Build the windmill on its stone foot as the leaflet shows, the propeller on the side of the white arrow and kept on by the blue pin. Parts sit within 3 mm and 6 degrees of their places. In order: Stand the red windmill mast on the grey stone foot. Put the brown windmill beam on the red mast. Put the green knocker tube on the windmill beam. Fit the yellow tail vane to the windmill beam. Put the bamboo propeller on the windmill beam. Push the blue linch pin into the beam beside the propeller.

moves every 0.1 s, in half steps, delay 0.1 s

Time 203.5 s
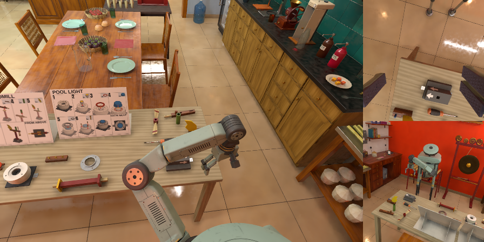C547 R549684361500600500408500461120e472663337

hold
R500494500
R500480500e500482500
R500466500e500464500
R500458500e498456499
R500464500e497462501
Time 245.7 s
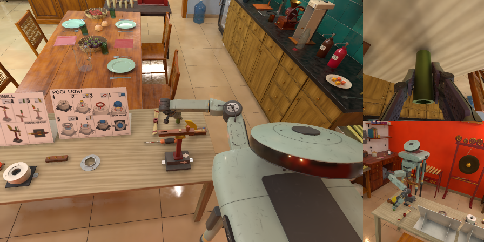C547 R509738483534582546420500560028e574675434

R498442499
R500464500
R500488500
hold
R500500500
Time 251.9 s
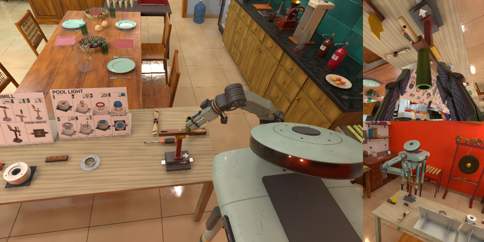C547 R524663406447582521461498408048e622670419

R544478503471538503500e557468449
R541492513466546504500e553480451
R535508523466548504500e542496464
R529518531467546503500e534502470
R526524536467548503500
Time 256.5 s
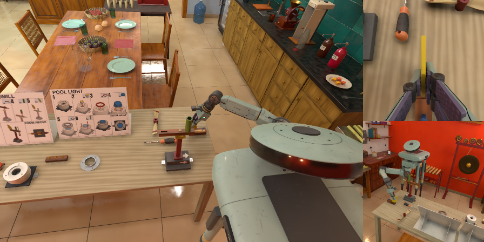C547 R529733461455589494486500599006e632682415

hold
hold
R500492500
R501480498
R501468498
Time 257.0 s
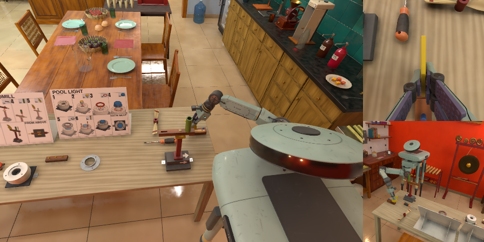C547 R529731461455589494486500599005e632682415

R501464498
R500460500
R500458500e495472497
R498464499
hold
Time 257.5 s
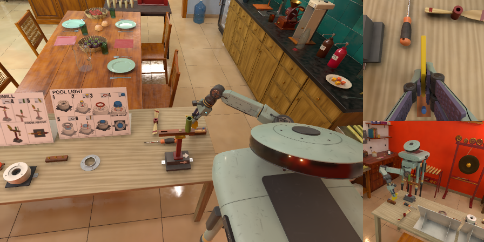C547 R529720460455589494486500599005e632675414

R499496502
hold
hold
R490474488501500498500
R480446474
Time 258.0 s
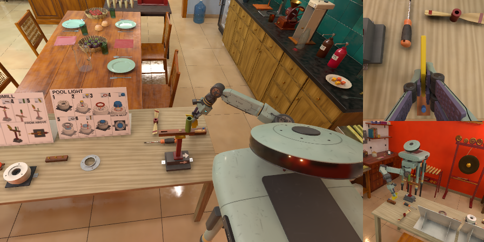C547 R529720460455589494486500599005e631675414

R460426456502500496500
R443420445503502495500
R432418436e457456513
R429418433502500496500e452474522
R433422435501500498500e448488529
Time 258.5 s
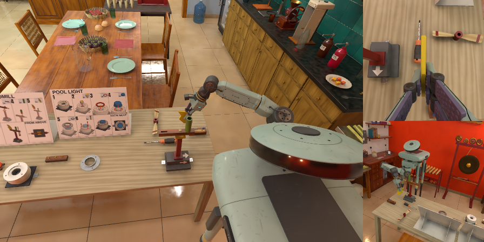C547 R514697445458591497487498599005e622662416

R435424436501500498500e440490531
R437422435e433494532
R437416430e427490531
R443420429499500502500e426492528
R447426426498500504500e430484517
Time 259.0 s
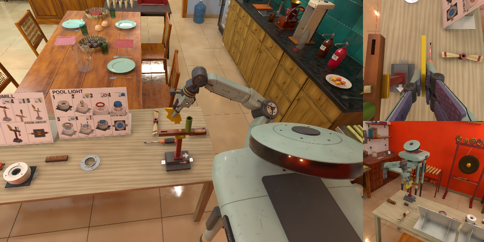C547 R499678429459591497487497599005e608659422

R453438423496498503500e433486514
R461452425496498503500e444492511
R470468434495498504500e460492506
R478480448497498505500e478488499
R482488457e484492500
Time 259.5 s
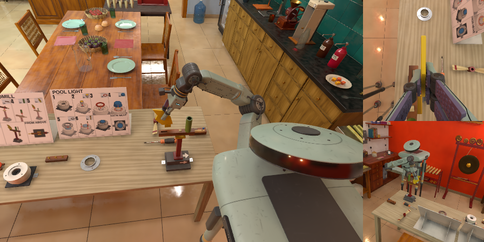C547 R488664410457590494486499599005e592656426

R487496466498498504500e481504506
R492500480e485510508
hold
R500500500
hold
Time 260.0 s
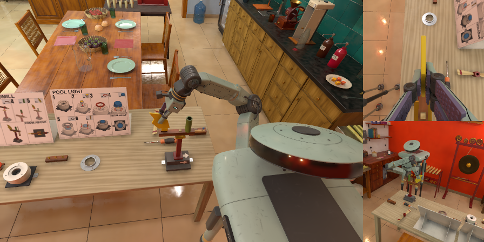C547 R486663404455589493485500599005e588656427

hold
R497504501498502499500
R497510501498504499500
R497512501498504499500
R498514499
R499516497
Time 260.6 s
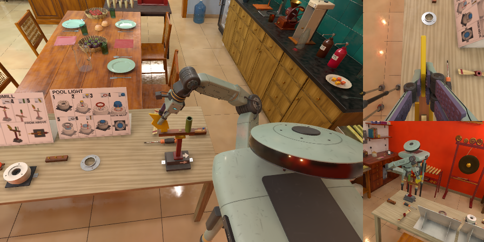C547 R485665404455589493487501599005e588656427

R501516498
hold
hold
hold
R498516499500498500500
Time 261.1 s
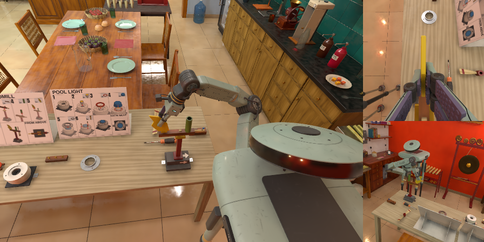C547 R485668403455589493487501599005e589658427

R496528498500496500500
R498522499
hold
R500506500
hold
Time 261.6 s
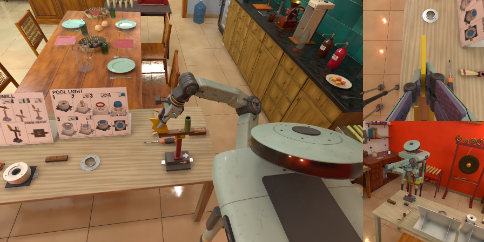C547 R485671403456589493485501599005e589659428

R500506500500500500522
hold
hold
hold
hold
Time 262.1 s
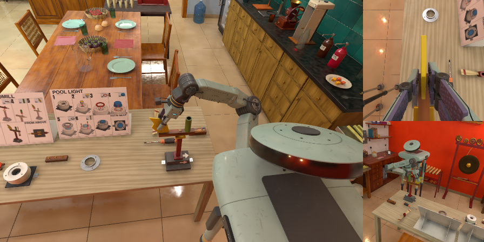C547 R485672403456589493485501599025e589660428

hold
R502496501
R508480502
R517460502
R525452504
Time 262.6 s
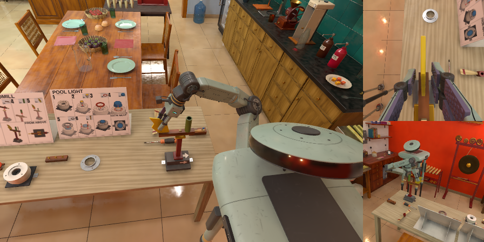C547 R486669403456589493485501599028e589659428

R530454507500502500532
R539464525497510496500
R548480546496520491500
R541510576495536488500
R526538596494548486500
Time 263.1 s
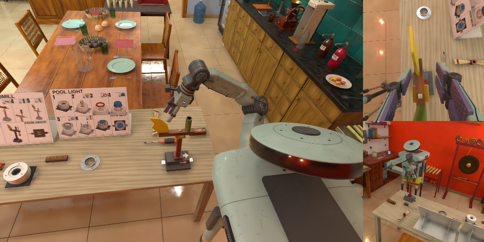C547 R496660411458591496496503600048e595655425

R501558600496552486500
R481568594498554487500e488496501
R466574589498554487500e461516518
R456580583498554490500e446524525
R448584576501552494500e447516519
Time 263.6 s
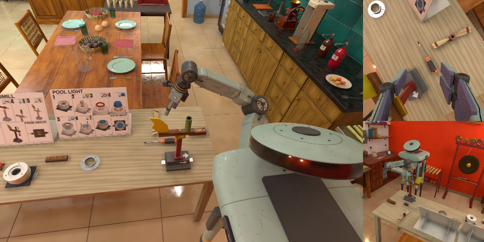C547 R493677436471595508544506590060e595655425

R450586573503554495500e447514515
R452586572503554495500e441534521
R455588571504552497500e441540521
R453594575505552498500e441534516
R455596576507552499500e437530512
